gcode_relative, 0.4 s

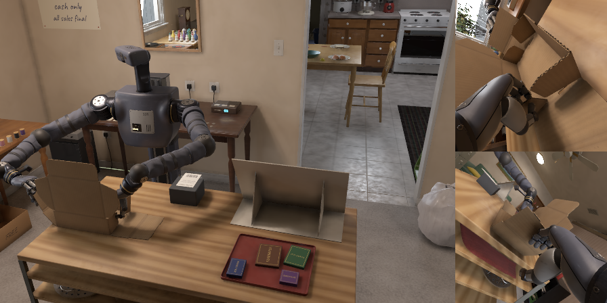R 613 -254 64, 30 56 -77, 6 80 60, 56, tips 15 13 124, 21 83 125, 4 84 125, -12 86 121, -28 88 109. L 657 86 35, 35 -2 -94, 6 100 0, 0, tips 19 -38 105, 19 -51 108, 7 -46 62, -10 -43 56, -22 -42 51. Base. Camera 1845 807 945, -88 -20 -43, -21 98 -3

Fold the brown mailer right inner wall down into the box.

T1 G91 G1 X2.0 Y76.0 Z35.8 A-10.4 B3.7 C1.0 S47.4
T1 M100 (thumb) 0.0 1.8 0.0
T1 M100 (index) 0.0 -4.3 -0.1
T1 M100 (middle) 0.0 -2.3 1.0
T1 M100 (ring) 0.0 -6.7 -0.4
T1 M100 (little) 0.3 -4.0 -0.1
T2 G91 G1 X0.0 Y0.0 Z0.0 A0.0 B0.0 C0.0 S0.4
